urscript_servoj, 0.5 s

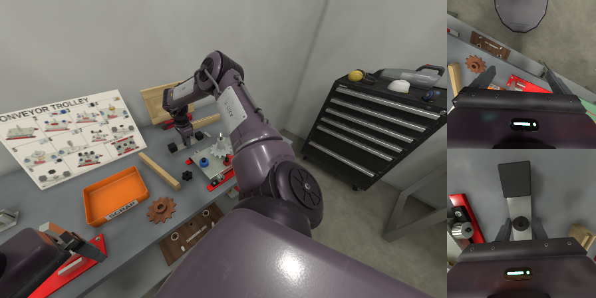R joints -60 139 13 63 -45 43 -132, 548 -521 17, -1 0 -100, 92 -40 -1, 42. L joints 144 23 -103 124 -67 46 -165, 320 28 222, 0 0 -100, 0 100 0, 110. Torso joints 670. Camera 95 -76 537, 34 -65 -68, -89 -46 0
servoj([-1.0450, 2.4223, 0.2249, 1.1078, -0.7827, 0.7530, -2.3001]) # right
rq_move(158) # right
servoj([2.5090, 0.3938, -1.7907, 2.1600, -1.1751, 0.7956, -2.8791]) # left
rq_move(0) # left
set_torso([0.670])

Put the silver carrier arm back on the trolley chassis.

servoj([-0.9286, 2.4529, 0.1708, 1.1328, -0.8389, 0.8145, -2.3249]) # right
rq_move(181) # right
servoj([2.5096, 0.3970, -1.7899, 2.1635, -1.1750, 0.7952, -2.8780]) # left
